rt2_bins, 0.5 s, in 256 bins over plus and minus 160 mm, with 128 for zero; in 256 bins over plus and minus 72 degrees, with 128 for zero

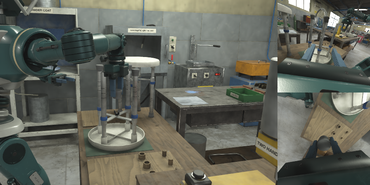R 265 -421 350, 0 0 -100, 99 12 0, 40. L 458 143 292, 12 -99 0, -99 -12 0, 56. Base. Camera -476 -1082 607, 78 58 -25, 60 -80 2

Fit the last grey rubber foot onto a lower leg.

0 168 151 181 128 128 128 185 128 128 128 128 128 128 126 128 128 128
